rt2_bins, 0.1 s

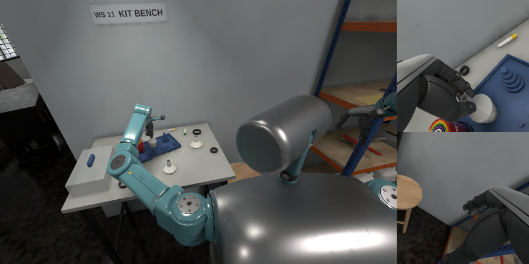R 415 -386 223, 0 0 -100, 100 0 0, 96, tips 15 -12 123, 21 106 124, 4 106 125. L 727 454 85, 4 -2 -100, -94 -34 -3, 6, tips 15 -34 124, 25 -54 126, 7 -56 125. Base. Camera -119 222 616, 84 -3 -53, -7 -100 -4

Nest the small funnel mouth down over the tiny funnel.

0 128 128 128 128 128 128 0 128 128 128 128 128 128 128 128 128 128 128 127 128 127 128 255 128 128 128 128 128 128 128 128 128 128 128 128
